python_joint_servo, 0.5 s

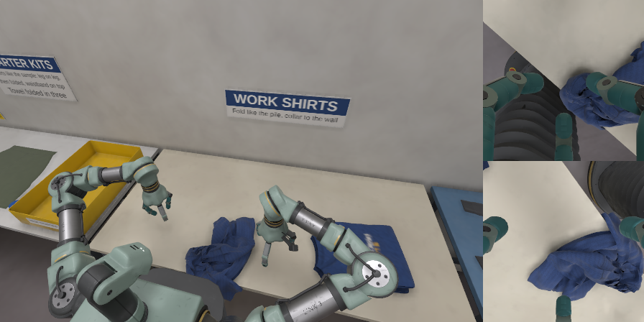R joints 123 58 -99 126 -104 117 98, 363 -265 260, 0 0 -100, -35 94 0, 114, tips 0 -65 147, 56 33 146, -56 32 147. L joints 108 43 -85 117 -113 122 21, 411 186 250, 1 0 -100, 97 -23 1, 46, tips 0 33 147, 26 -15 146, -26 -15 146. Torso joints 322. Base. Camera -83 -312 1045, 72 22 -66, 26 -97 -4
right.servo_j([2.141, 1.005, -1.731, 2.192, -1.821, 2.040, 1.711])
right.gripper.move(0.114)
right.move_thumb(0.000, -0.065, 0.147)
right.move_index(0.056, 0.033, 0.146)
right.move_middle(-0.056, 0.032, 0.147)
left.servo_j([1.881, 0.755, -1.488, 2.048, -1.977, 2.134, 0.359])
left.gripper.move(0.046)
left.move_thumb(0.000, 0.033, 0.147)
left.move_index(0.026, -0.015, 0.146)
left.move_middle(-0.026, -0.015, 0.146)
torso.move(0.322)
base.move(0.000, 0.000, 0.000)

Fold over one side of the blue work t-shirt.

right.move_thumb(0.000, -0.065, 0.146)
right.move_index(0.057, 0.033, 0.146)
right.move_middle(-0.056, 0.033, 0.146)
left.servo_j([1.855, 0.617, -1.507, 2.043, -1.956, 2.052, 0.114])
left.gripper.move(0.051)
left.move_index(0.029, -0.016, 0.147)
left.move_middle(-0.029, -0.016, 0.147)
